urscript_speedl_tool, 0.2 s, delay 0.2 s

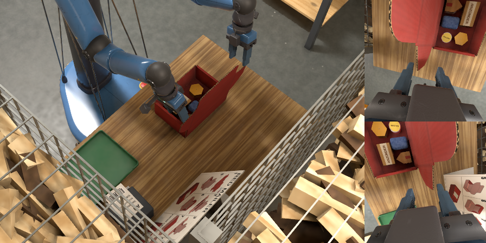R 43 1489 855, 28 96 -2, 71 -22 -67, 50. L 258 1493 1085, 4 96 -28, -71 22 67, 50. Base. Camera 2503, 3 87 48, 100 -4 0

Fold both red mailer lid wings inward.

speedl(in_tool([0.001, -0.004, 0.081, 0.24, 0.01, 0.02]), a=5) # right
rq_move(157) # right
speedl(in_tool([-0.006, 0.013, 0.082, -0.22, -0.01, -0.08]), a=5) # left
rq_move(158) # left
set_base([0.000, 0.000, 0.00])
